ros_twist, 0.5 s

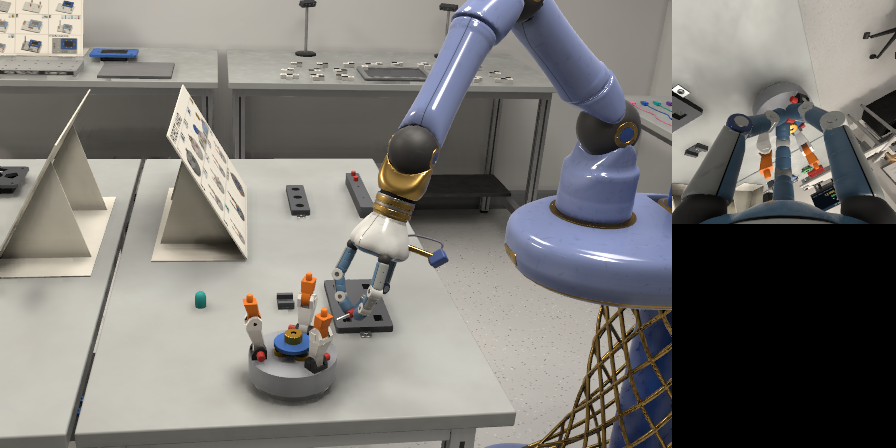R 560 281 947, 32 22 -92, 76 52 39, 3, tips 0 -4 144, 11 5 146, -11 5 145. Base. Camera 761 1308 1526, -14 -91 -39, -99 14 4

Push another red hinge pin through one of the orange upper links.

twist: {linear: {x: 0.016, y: 0.014, z: -0.019}, angular: {x: 0.00, y: 0.00, z: 0.00}}
gripper: {position: 0.000}
thumb: {thumb_x: 0.000, thumb_y: 0.000, thumb_z: 0.000}
index: {index_x: 0.000, index_y: 0.000, index_z: 0.000}
middle: {middle_x: 0.002, middle_y: 0.000, middle_z: 0.001}
cmd_vel: {linear: {x: 0.000, y: 0.000}, angular: {z: 0.000}}
